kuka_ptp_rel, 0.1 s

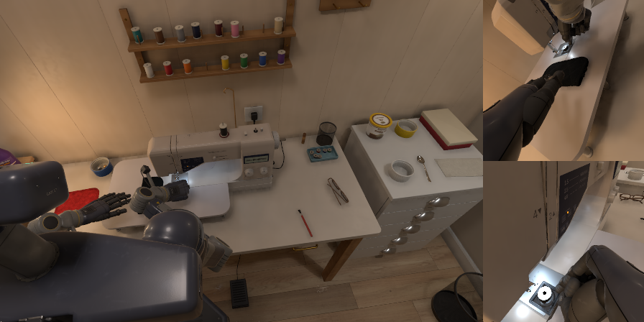R joints 21 21 -67 101 -31 -104 127, 489 -128 832, 56 11 -82, 19 -98 0, 0, tips 21 44 80, 17 50 125, 6 44 74, -10 40 66, -22 38 60. L joints 34 -11 -26 128 30 -87 -49, 363 123 843, 15 -7 -99, -70 70 -15, 29, tips 56 -104 74, 27 -144 97, 4 -153 101, -18 -145 98, -40 -123 85. Torso joints 544. Base. Camera -172 -343 1749, 64 -5 -77, -12 -99 -4

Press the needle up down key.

R: PTP_REL {A1 -0.10, A2 -0.04, A3 -0.02, A4 -0.07, A5 -0.05, A6 -0.01, A7 0.12}
L: GRIP(29.2)
